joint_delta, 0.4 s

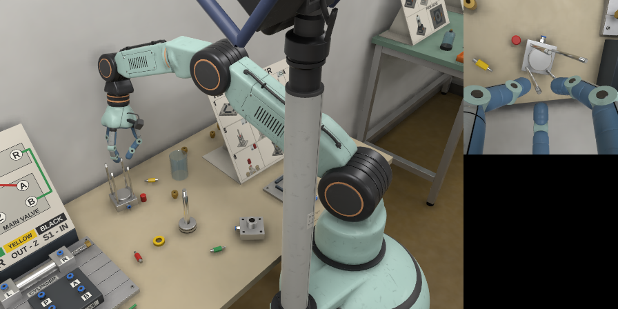R joints -18 54 53 14 75 -57, 587 264 151, -18 21 -96, 34 93 14, 27, tips 0 -21 146, 18 11 146, -19 11 146. Torso joints 320. Base. Camera -405 609 916, 64 -47 -61, -60 -80 0

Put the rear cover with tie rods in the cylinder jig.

R502540521505441482501t500500500i500500500m500500500
